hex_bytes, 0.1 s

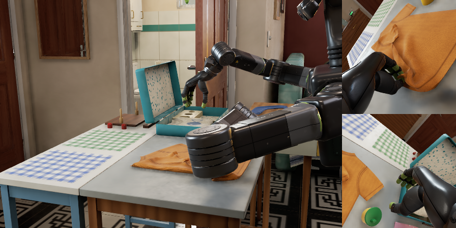R 90 288 1461, 0 100 0, -89 0 45, 52, tips 15 13 124, 21 80 125, 4 80 125, -13 81 122, -28 83 109. L 124 439 1119, -4 100 -1, 66 2 -75, 1, tips 16 -41 122, 21 -57 125, 4 -56 124, -12 -54 122, -28 -56 109. Base. Camera 460, 0 22 98, 100 2 0

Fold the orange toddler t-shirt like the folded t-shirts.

80080080080080080075A80080080080080080080080080080080080080080080080480F7B37F479C7B9FFF800800800800800800800800800800800800800800800800800800
